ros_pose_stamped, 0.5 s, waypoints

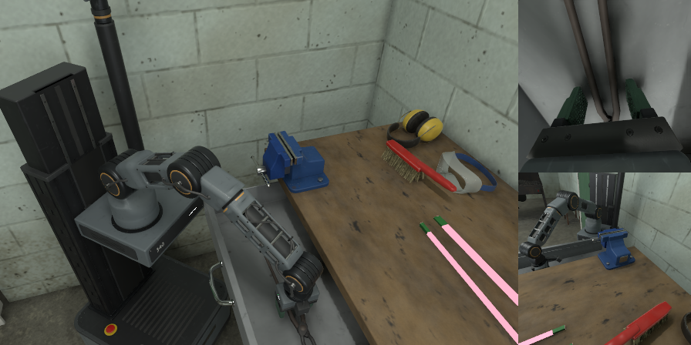R 617 -47 763, -12 12 -99, 72 70 0, 62. Camera 792 -577 1663, -36 69 -63, 89 46 0
pose: {position: {x: 0.6172, y: -0.0470, z: 0.7634}, orientation: {x: -0.387, y: -0.918, z: -0.033, w: 0.080}}
gripper: {position: 0.0625}

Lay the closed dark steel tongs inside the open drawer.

pose: {position: {x: 0.6172, y: -0.0468, z: 0.8434}, orientation: {x: -0.386, y: -0.918, z: -0.032, w: 0.080}}
gripper: {position: 0.0940}
